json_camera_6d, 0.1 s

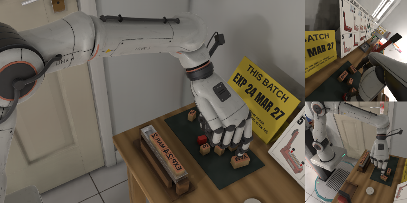R 179 94 900, 0 71 70, 67 52 -53, 63, tips 22 9 176, 21 124 178, 9 62 105, -14 57 94, -31 56 85. Base. Camera 1528, 0 -71 -71
{"arm": {"position": [0.179, 0.094, 0.900], "rotation": [0.742, -0.474, 0.474, 0.670, 0.522, -0.528], "gripper": 0.063, "thumb": [0.022, 0.009, 0.176], "index": [0.021, 0.124, 0.178], "middle": [0.009, 0.062, 0.105], "ring": [-0.014, 0.057, 0.094], "little": [-0.031, 0.056, 0.085]}, "base": [0.000, 0.000, 0.000]}

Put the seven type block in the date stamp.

{"arm": {"position": [0.180, 0.094, 0.901], "rotation": [0.742, -0.474, 0.474, 0.670, 0.522, -0.528], "gripper": 0.059, "thumb": [0.022, 0.011, 0.177], "index": [0.021, 0.124, 0.177], "middle": [0.009, 0.061, 0.105], "ring": [-0.015, 0.057, 0.094], "little": [-0.030, 0.056, 0.084]}, "base": [0.000, 0.000, 0.000]}
